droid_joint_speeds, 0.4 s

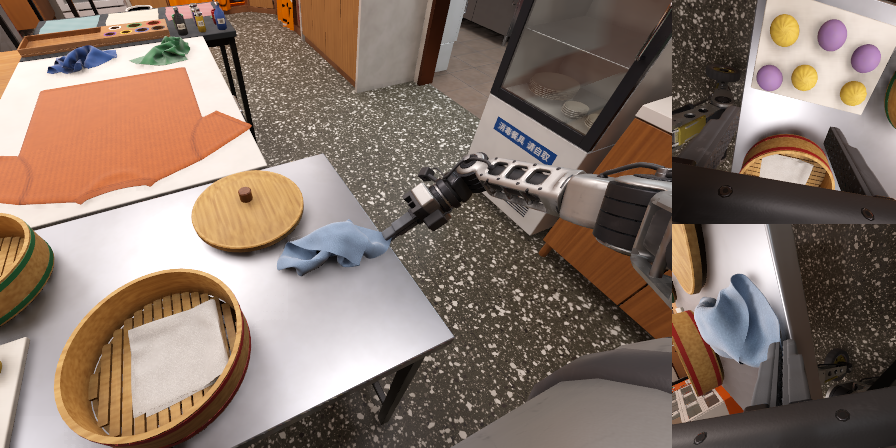R joints 44 52 -65 52 -48 69 -25, 469 -316 796, 11 77 -63, 1 -64 -77, 2. L joints 88 93 -78 120 95 -98 -61, 315 407 1043, 0 0 -100, 100 2 0, 81. Torso joints 451. Base. Head -24 48. Camera 112 -32 1322, 61 -27 -74, -41 -91 0

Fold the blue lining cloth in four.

[0.27, 0.38, -0.16, 0.81, -0.40, -0.21, 0.71, 1.00, -0.03, -0.16, 0.02, 0.01, 0.10, 0.08, 0.19, 0.28, 0.000, 0.000, 0.000, 0.000, 0.00, 0.00]
